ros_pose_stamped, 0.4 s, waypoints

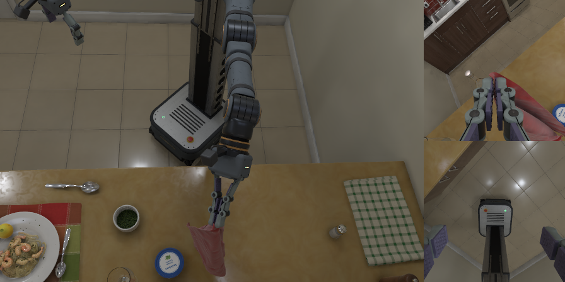R 608 28 527, 0 0 -100, 0 -100 0, 106. L 724 686 561, 75 43 -50, 21 -88 -43, 2. Camera 918 759 1295, -39 -24 -89, -66 75 8
right_pose: {position: {x: 0.6081, y: 0.0277, z: 0.5268}, orientation: {x: 1.000, y: 0.000, z: -0.002, w: 0.002}}
right_gripper: {position: 0.1059}
left_pose: {position: {x: 0.7244, y: 0.6861, z: 0.5611}, orientation: {x: -0.867, y: 0.002, z: -0.432, w: 0.247}}
left_gripper: {position: 0.0022}

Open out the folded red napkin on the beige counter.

right_pose: {position: {x: 0.6077, y: 0.0277, z: 0.5263}, orientation: {x: 1.000, y: 0.000, z: -0.001, w: 0.001}}
right_gripper: {position: 0.1060}
left_pose: {position: {x: 0.7240, y: 0.6869, z: 0.5605}, orientation: {x: -0.868, y: 0.002, z: -0.430, w: 0.247}}
left_gripper: {position: 0.0043}
